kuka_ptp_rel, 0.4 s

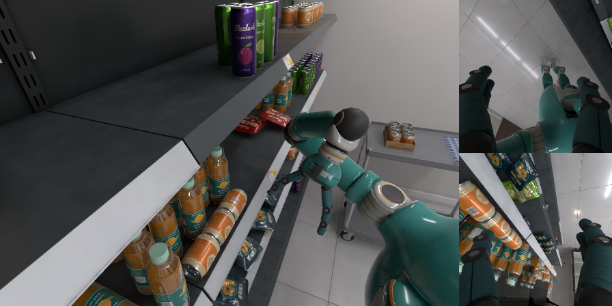R joints 103 91 -31 129 -64 108 129, 301 -254 120, 50 3 -87, -46 85 -24, 126, tips 0 -75 146, 12 74 147, -12 74 147. L joints 129 73 -78 89 -55 115 -38, 382 241 144, 0 0 -100, 0 -100 0, 126, tips 0 75 145, 12 -74 147, -12 -74 147. Torso joints 486. Camera 588 118 578, -26 -80 -54, -94 34 -5

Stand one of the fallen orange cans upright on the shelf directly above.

R: PTP_REL {A1 1.45, A2 1.82, A3 -5.17, A4 -2.98, A5 -1.30, A6 0.54, A7 -7.19}
R: GRIP(113.8)
R: SET_thumb({thumb_x 0.0, thumb_y 12.0, thumb_z 0.0})
R: SET_index({index_x 0.0, index_y -11.0, index_z 0.0})
R: SET_middle({middle_x 0.0, middle_y -11.0, middle_z 0.0})
L: PTP_REL {A1 0.10, A2 -0.04, A3 0.04, A4 -0.06, A5 0.00, A6 0.06, A7 0.04}
